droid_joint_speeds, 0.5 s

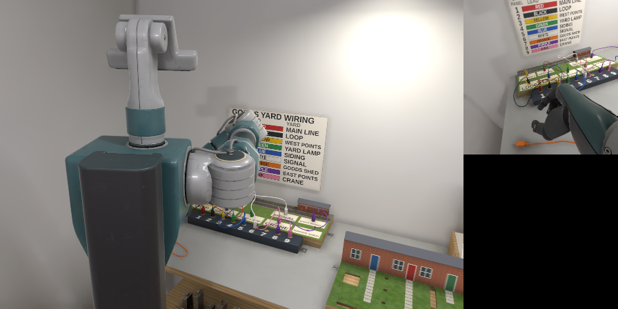R joints 96 7 -128 116 -146 93 16, 509 52 115, 59 39 -71, 56 -83 1, 13, tips 15 27 124, 15 66 126, 6 43 74, -10 40 66, -21 39 59. Torso joints 729. Camera -616 -199 675, 95 4 -30, 5 -100 2

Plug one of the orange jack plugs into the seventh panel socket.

[-0.25, 0.00, -0.06, -0.19, -0.43, -0.28, -0.23, 0.87, 0.000, 0.000, 0.000, 0.000, 0.000, 0.000, 0.000, 0.000, 0.000, 0.000, 0.000, 0.000, 0.000, 0.000, 0.000, -0.007]
